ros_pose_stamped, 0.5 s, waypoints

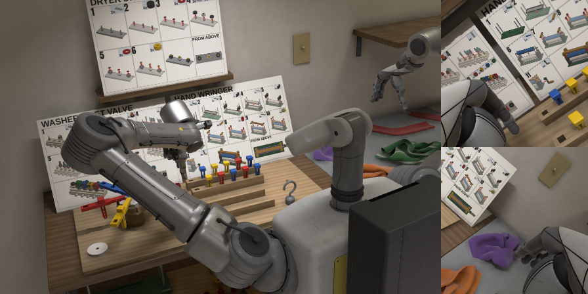R 460 -514 250, 0 0 -100, 100 0 0, 104, tips 9 -10 133, 25 112 135, 7 113 135, -11 113 131. L 650 132 141, 0 -1 -100, -99 12 0, 13, tips 15 -30 135, 17 -72 136, 7 -47 80, -11 -43 71. Base. Camera -627 596 826, 82 -39 -42, -46 -89 -8
right_pose: {position: {x: 0.4598, y: -0.5136, z: 0.2499}, orientation: {x: -0.707, y: -0.707, z: 0.001, w: 0.001}}
right_gripper: {position: 0.1037}
right_thumb: {thumb_x: 0.0088, thumb_y: -0.0099, thumb_z: 0.1331}
right_index: {index_x: 0.0249, index_y: 0.1123, index_z: 0.1349}
right_middle: {middle_x: 0.0065, middle_y: 0.1127, middle_z: 0.1353}
right_ring: {ring_x: -0.0114, ring_y: 0.1131, ring_z: 0.1313}
left_pose: {position: {x: 0.6505, y: 0.1319, z: 0.1413}, orientation: {x: 0.662, y: -0.749, z: 0.003, w: 0.002}}
left_gripper: {position: 0.0133}
left_thumb: {thumb_x: 0.0151, thumb_y: -0.0299, thumb_z: 0.1346}
left_index: {index_x: 0.0166, index_y: -0.0716, index_z: 0.1358}
left_middle: {middle_x: 0.0068, middle_y: -0.0471, middle_z: 0.0799}
left_ring: {ring_x: -0.0107, ring_y: -0.0434, ring_z: 0.0708}
base: {forward: 0.0000, left: 0.0000, turn_left: 0.000}

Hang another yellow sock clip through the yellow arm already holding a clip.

right_pose: {position: {x: 0.4601, y: -0.5133, z: 0.2508}, orientation: {x: -0.707, y: -0.707, z: 0.000, w: 0.000}}
left_pose: {position: {x: 0.6519, y: 0.0433, z: 0.1113}, orientation: {x: 0.663, y: -0.749, z: 0.002, w: -0.002}}
left_gripper: {position: 0.0135}
left_thumb: {thumb_x: 0.0150, thumb_y: -0.0300, thumb_z: 0.1346}
left_index: {index_x: 0.0164, index_y: -0.0713, index_z: 0.1357}
left_middle: {middle_x: 0.0068, middle_y: -0.0473, middle_z: 0.0799}
left_ring: {ring_x: -0.0107, ring_y: -0.0439, ring_z: 0.0710}
base: {forward: 0.0004, left: -0.0002, turn_left: 0.000}
